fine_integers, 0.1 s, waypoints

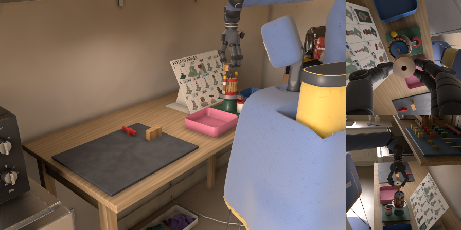R 629 -157 264, 1 1 -100, -100 -1 -1, 47, tips 0 -35 176, 15 35 178, -15 34 178. Base. Camera -702 816 645, 83 -41 -37, -45 -90 0
62912,-15729,26406,-22270,21958,-102,4737,0,-3545,17639,1517,3505,17789,-1517,3379,17752,0,0,0

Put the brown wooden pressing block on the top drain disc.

63002,-15997,26406,-22269,21957,-121,3317,0,-2799,17470,1517,2901,17701,-1517,2814,17614,22,-54,-4
